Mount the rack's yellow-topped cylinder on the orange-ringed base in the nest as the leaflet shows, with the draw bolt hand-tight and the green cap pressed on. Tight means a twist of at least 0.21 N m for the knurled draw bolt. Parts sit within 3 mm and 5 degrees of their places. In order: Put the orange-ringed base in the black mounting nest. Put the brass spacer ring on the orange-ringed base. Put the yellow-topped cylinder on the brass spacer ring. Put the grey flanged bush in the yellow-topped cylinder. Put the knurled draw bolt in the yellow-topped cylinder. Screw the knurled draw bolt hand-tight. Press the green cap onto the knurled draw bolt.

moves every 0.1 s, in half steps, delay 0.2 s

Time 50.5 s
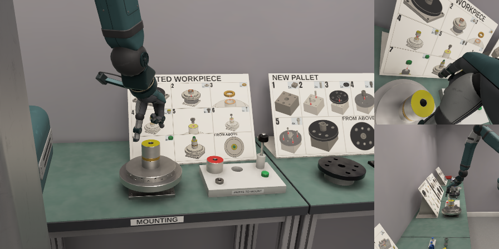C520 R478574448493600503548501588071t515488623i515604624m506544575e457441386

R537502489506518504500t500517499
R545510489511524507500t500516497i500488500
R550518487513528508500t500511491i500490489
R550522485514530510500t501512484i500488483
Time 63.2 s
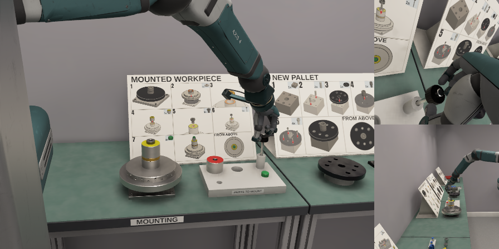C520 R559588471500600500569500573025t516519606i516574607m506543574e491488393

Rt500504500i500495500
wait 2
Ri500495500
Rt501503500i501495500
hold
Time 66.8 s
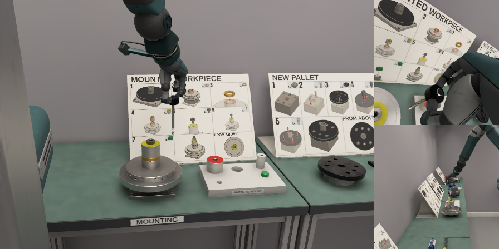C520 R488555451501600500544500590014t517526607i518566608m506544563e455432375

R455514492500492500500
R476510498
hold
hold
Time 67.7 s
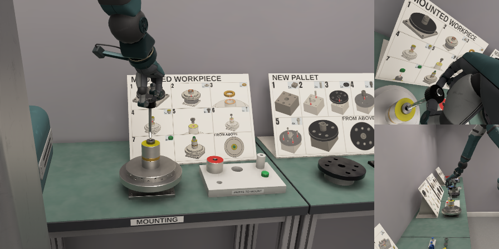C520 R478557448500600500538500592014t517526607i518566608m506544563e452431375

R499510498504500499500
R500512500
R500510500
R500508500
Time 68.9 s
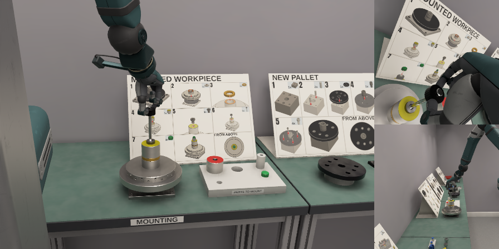C520 R478564448501600502539498592014t517526607i518566608m506544563e454435380

R500552500
R499548498
R499536498
R500526500
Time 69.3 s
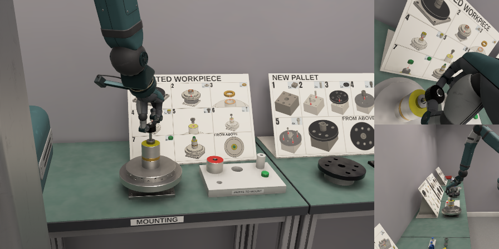C520 R478577448500600501538499592015t516526607i517566608m506545563e457442388

hold
R499504498
hold
hold
R500502500t500505498i501494497
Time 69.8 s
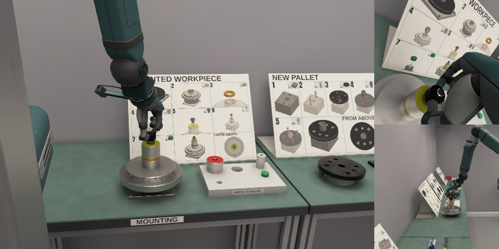C520 R478579448500600501538499592015t516526607i517566608m506545563e458445390

R501500502t500500501i500499500
R501498504t500498500i500502500
R505498507t499495501i499504500
R505498509t499491500i499512500m500499503
R503498509t498483510i498520512m500499506
R503498509t498476516i498518516
R503496509t501484515m500500506
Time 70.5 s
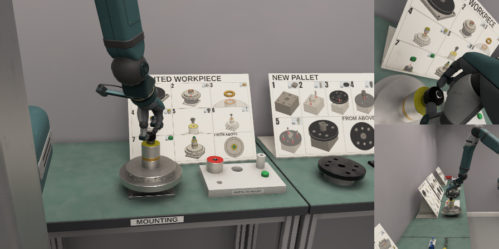C520 R479579450500600501538499592030t515516610i516577611m506544566e458445390

R503494509498500501500t500496506i500503505m500500505
R504494511t500503501m500499505
R506496513t500504499
R503496516
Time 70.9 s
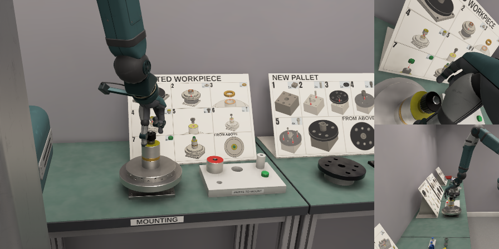C520 R479578452500600500538500592050t515502624i515589624m506544572e458445390

R491498524500496500500
R482498534500494500500t499502500
R490498537500496500500
R508498535t498506500
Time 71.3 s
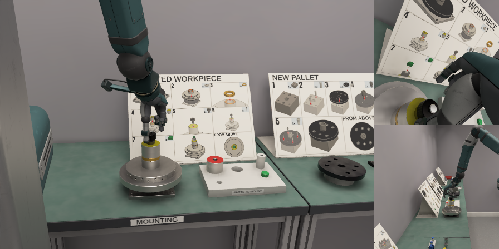C520 R479577455500600500537500593051t515500623i515589624m506543574e457446392

R527498522502502499500
R539498508502506499500t493506500
R539500491500506500500t488505500
R531502474500506500500t483500500
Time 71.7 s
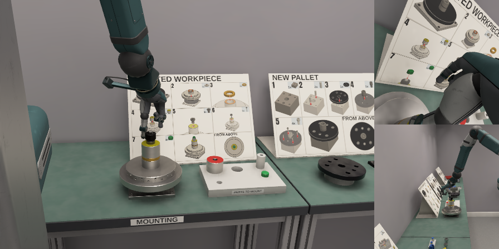C520 R481577461500600500538500593047t527505623i515589624m506543574e459448393

R507504464t485492499
R485502469t493491499
R471500484499496498500t501495499
R466500499500492500500t503497500
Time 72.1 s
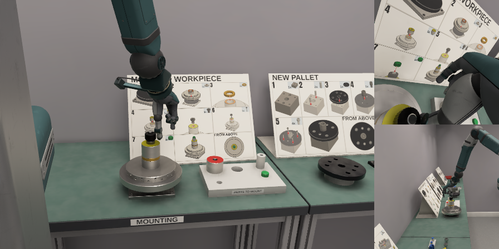C520 R486577456500600500542500591043t510508623i515589624m506543574e460446391

R464500512498492501500t506498501
R466500524500492500500t510500501
R482500534t514503501
R505500539t514507501
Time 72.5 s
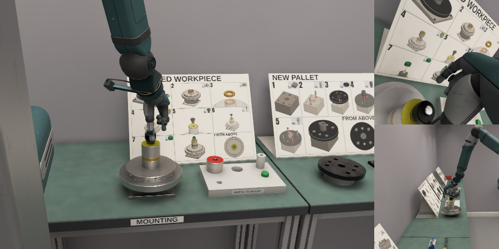C520 R479577455500600499536501593052t504499622i515589624m506543574e457446392

R528500526500504500500t506509500
R541500507500508500500t502506500
R540498488500508500500t494505500
R531500474500506500500t488501500
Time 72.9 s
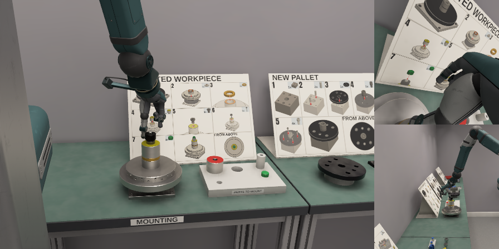C520 R481577461500600500537500593047t528504623i515589624m506543574e458448393

R514504466500504500500t485494500
R490506465t487487500
R469504477500496500500t493483500
R458502493499492498500t497483499
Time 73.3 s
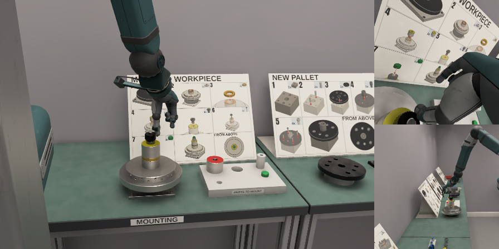C520 R486577456500600500542500591035t514516623i515589624m506543574e461446391

R459502510500490500500t503486499
R466500524500492500500
R485500531t507500501
R507500532t507504501
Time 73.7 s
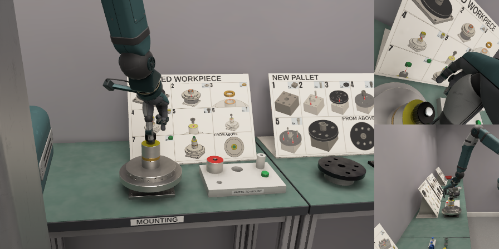C520 R479577456500600500536500593055t507496621i515589624m506543574e457446392

R527500522500504500500t504507501
R541500509500508500500t497510501
R542500494502508499500t489512500
R536500481502506499500t482513500
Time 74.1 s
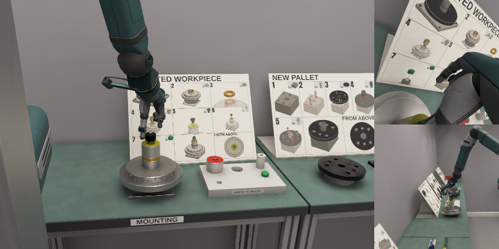C520 R480577461500600499537501593056t526495622i515589624m506543574e458448393

R519502470500502500500t476510501
R495506466t476498501
R466502480499492498500t493492500
R453498499499490498500t500493501
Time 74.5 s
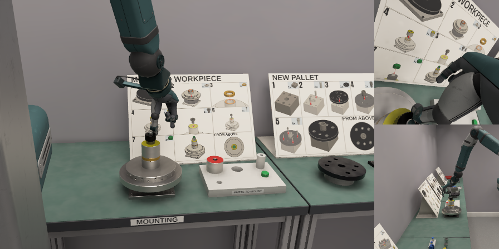C520 R488577456499600500543501590038t516513623i515589624m506543574e461446390

R470502504t502493501
R488500502t509495502
Rt511499501
Rt511501501
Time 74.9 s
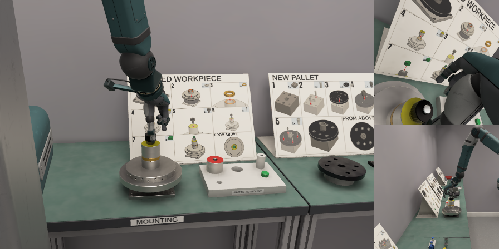C520 R481577454500600500538500593048t505503623i515589624m506543574e458445391

Rt510503500
R505500502t509504500
Rt506505500
Rt504506500
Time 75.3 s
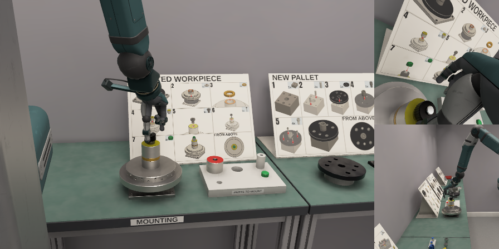C520 R480577454500600499538500593051t516500623i515589624m506543574e458445391

Rt503506500
Rt503506499
Rt503506499
Rt501507499
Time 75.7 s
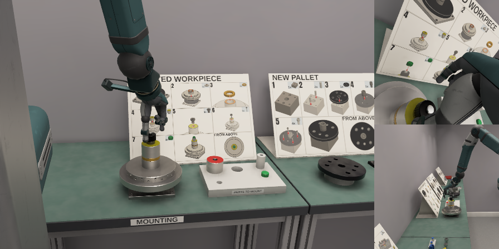C520 R480577454500600499538501593050t519501624i515589624m506543574e458445391

R494500515502498499500
R484500527502494499500t498506500
R488498534t497506500
R501500534t495505500
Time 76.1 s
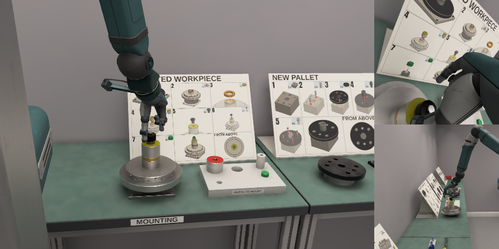C520 R479577455500600500536500593048t521503623i515589624m506543574e457446392

R520500523500502500500t494504500
R536498511500506500500t494502500
R540500495500508500500t493501500
R535502479500508500500t492496500
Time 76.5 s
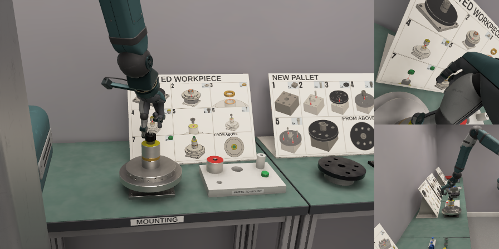C520 R480577461500600500536500593042t524509623i515589624m506543574e458448393

R518502466t492491500
R496504465t492487500
R476504474t494484500
R464502487500494500500t497484499
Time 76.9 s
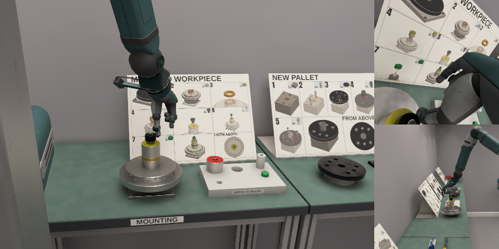C520 R487577457500600500541500591036t515516623i515589624m506543574e460447391

R463500504500492500500t501488499
R465500521500492500500
R483500529t505500501
R503500533t506504501
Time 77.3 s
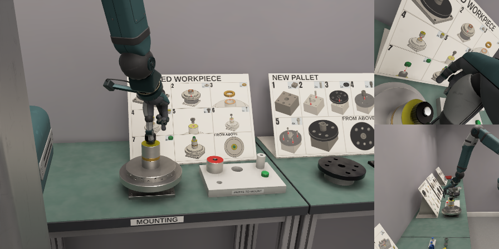C520 R478577456501600500535500594056t506495622i515589624m506543574e457446392

R522500528500504500500t504508501
R539500520500506500500t498512501
R546500503502508499500t494513501
R545500482502508499500t488513501
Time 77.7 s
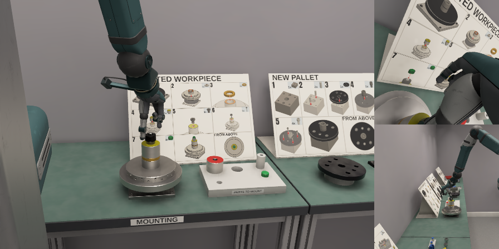C520 R480577461500600499536501593057t523494623i515589624m506543574e458448393

R526502466500504500500
R498504458
R471502472499496498500t495494499
R454500490499492498500t496495500
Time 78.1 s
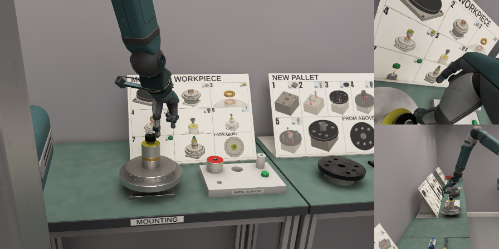C520 R488577457499600500542500591040t516511624i515589624m506543574e461446390

R455502509500490500500t499494500
R458500525500490500500t505495500
R474498536500494500500t509500500
R499498545t513504501
